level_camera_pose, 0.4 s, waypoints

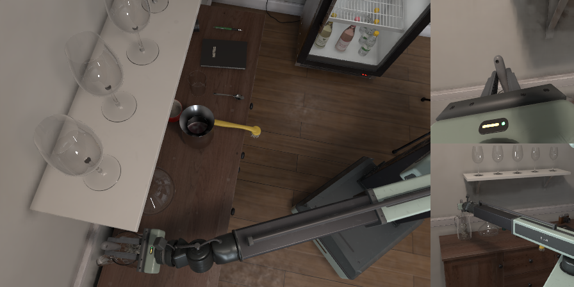R -276 929 45, -97 22 10, 10 0 99, 23. Camera 1222, 1 93 36, 100 -1 0
R431732261403522510510500599023

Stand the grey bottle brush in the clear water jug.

R431732261403522510510500599051
